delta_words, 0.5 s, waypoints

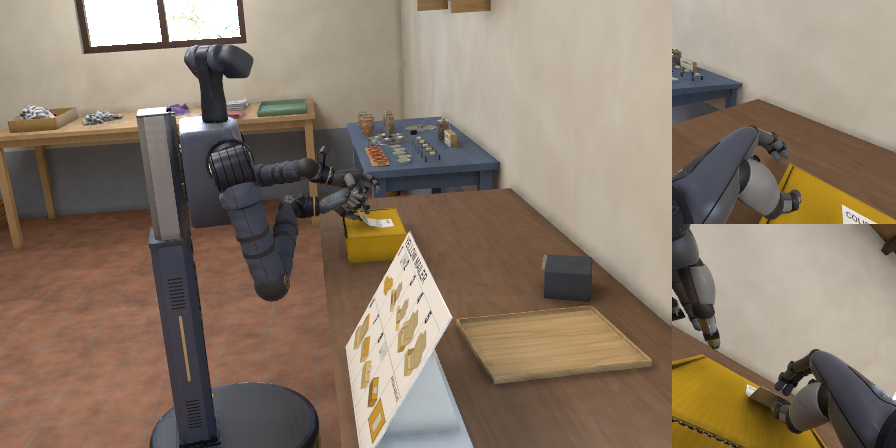R 43 620 2010, 78 63 7, 63 -78 -3, 14, tips 15 32 124, 23 60 125, 7 61 125, -10 40 66, -21 39 60. L 76 599 2160, 64 58 -49, -69 16 -71, 46, tips 15 -16 124, 23 -75 125, 6 -80 125, -10 -40 66, -21 -39 59. Base. Camera 1517, -2 31 95, 100 6 0

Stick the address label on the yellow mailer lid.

R right 0 open 1t498499501i500500500m500500500r500500500l500500500 L right 17 down 2 near 50 tipaway 5 cw 17 tipleft 6 close 16t500493500i500510500m500510500r500500500l500500500 B500500500
